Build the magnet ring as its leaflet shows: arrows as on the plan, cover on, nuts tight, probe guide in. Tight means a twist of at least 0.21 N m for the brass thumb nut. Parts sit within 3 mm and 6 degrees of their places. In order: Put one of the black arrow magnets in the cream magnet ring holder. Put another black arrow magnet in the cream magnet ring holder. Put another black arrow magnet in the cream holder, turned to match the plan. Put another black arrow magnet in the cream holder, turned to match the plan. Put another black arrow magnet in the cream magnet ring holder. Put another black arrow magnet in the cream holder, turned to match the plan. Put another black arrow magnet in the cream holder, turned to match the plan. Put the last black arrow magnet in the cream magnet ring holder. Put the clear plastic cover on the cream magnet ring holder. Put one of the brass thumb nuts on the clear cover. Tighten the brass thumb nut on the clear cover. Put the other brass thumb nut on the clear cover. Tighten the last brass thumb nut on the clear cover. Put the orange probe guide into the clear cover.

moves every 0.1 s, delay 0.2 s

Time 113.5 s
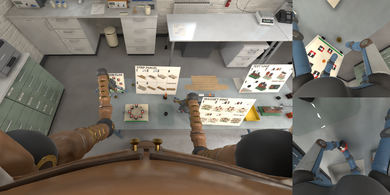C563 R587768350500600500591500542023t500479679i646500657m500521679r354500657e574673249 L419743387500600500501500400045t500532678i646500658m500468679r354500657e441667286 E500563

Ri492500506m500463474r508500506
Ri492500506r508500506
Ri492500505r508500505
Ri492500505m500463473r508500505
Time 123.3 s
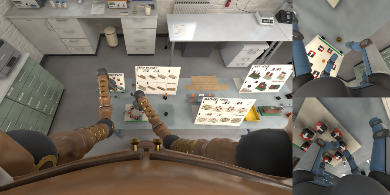C563 R487765357500600506600500500024t500479677i615500677m500522678r385500677e536670264 L419743387500600500501500400045t500532678i646500658m500468679r354500657e442667285 E500563

hold
hold
R501499499
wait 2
R501495499
R501490499t500498501m500502500
R501484499
R502479499499499500500t500496501i515500492m500504500r485500492
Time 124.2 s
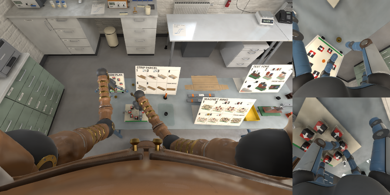C563 R487764357500600506600500500024t500479676i615500677m500522678r385500677e536670264 L419743387500600500501500400045t500532678i646500658m500468679r354500657e442667285 E500563

R502477499498499500500t500494501i517500491m500506501r483500491
R501478499497500500500t500495501i517500490m500504501r483500490
R501483500497500500500t500494501i516500489m500506501r484500489
R501489500497500500500i514500490r486500490
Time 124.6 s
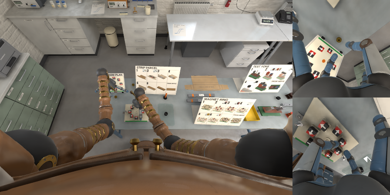C563 R488756357500600504600500501032t500474678i627500672m500526678r373500672e537671263 L419743387500600500501500400045t500532678i646500658m500468679r354500657e442667285 E500563

R501494499
Ri504500496r496500496
Rt500499500i502500498r498500498
Ri504500496r496500496
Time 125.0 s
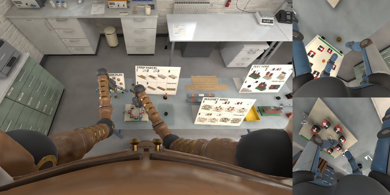C563 R488751357499600501600501501044t500468679i644500660m500532679r356500660e536670264 L419743387500600500501500400045t500532678i646500658m500468679r354500657e442667285 E500563

Ri503500497m500501500r497500497
Rt500489504i498500501m500511503r502500501
Rt500464508i487500509m500536507r513500509
Rt500443505i479500513m500560504r521500513
Rt500444497i481500510m500563496r519500510
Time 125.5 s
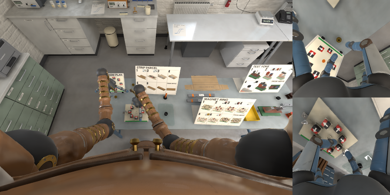C563 R487751357500600501600500501058t500461681i638500664m500539681r362500664e535670264 L419743387500600500501500400045t500532678i646500658m500468679r354500657e442667285 E500563

Rt500459493i489500505m500543493r511500505
Rt500478494i490500502r510500502
Rt500491497
hold
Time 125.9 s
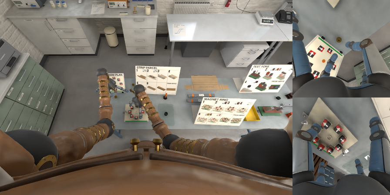C563 R487751357500600501600500501191t500395681i615500678m500605681r385500678e535670264 L419743387500600500501500400045t500532678i646500658m500468679r354500657e442667285 E500563

hold
R503499499500501500500t500506500i498500500m500498500r502500500
R506499498500503500500t500509500i493500500m500493500r507500500
R511499497500506500500t500511500i489500500m500489500r511500500
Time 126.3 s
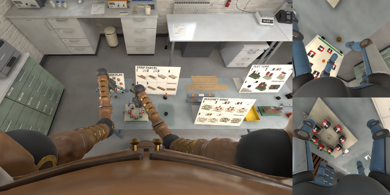C563 R487751357500600501600500501195t500390679i609500679m500609679r391500679e535670264 L419743387500600500501500400045t500532678i646500658m500468679r354500657e442667285 E500563

R515499495500508500500t500509499i489500499m500490499r511500499
R521499494500511500500t500507499i489500499m500490499r511500499
R526498494500512500500t500505500i489500500m500490500r511500500
R531498492500513500500t500505500i488500500m500489500r512500500
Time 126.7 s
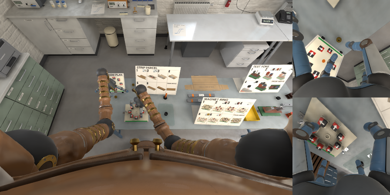C563 R493750356500600501600500490173t500404679i596500679m500596679r404500679e541671262 L419743387500600500501500400045t500532678i646500658m500468679r354500657e442667285 E500563

R533499491500513500500t500506500i487500500m500488500r513500500
R535499492500512500500t500508500i488500500m500489500r512500500
R536499492500513500500t500508500i488500500m500489500r512500500
R537499492499513500500t500509500i488500500m500488500r512500500
